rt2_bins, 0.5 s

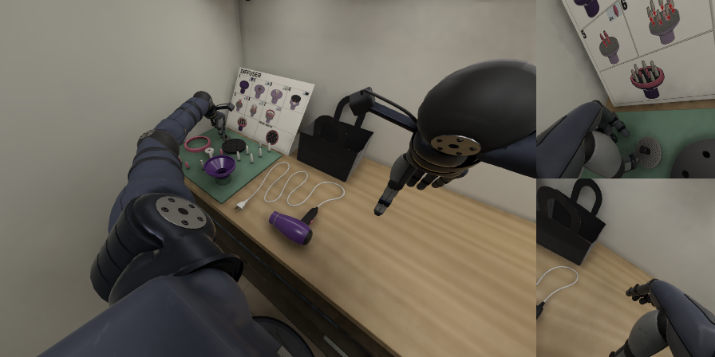R 435 76 235, 0 0 -100, 100 0 0, 96, tips 15 -12 123, 21 106 124, 4 106 125, -13 107 122, -28 104 102. L 456 818 29, 0 0 -100, -70 -71 0, 14, tips 15 -26 124, 15 -67 126, 6 -44 75, -10 -40 66, -21 -39 60. Base. Head 49 44. Camera 104 62 495, 47 54 -70, 76 -65 0

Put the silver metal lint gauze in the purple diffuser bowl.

0 128 128 128 128 128 128 0 128 128 128 128 128 128 128 128 128 128 128 128 128 128 128 126 126 128 128 128 128 217 128 128 128 128 128 128 128 128 128 128 128 128 128 128 128 128 128 128 128 128
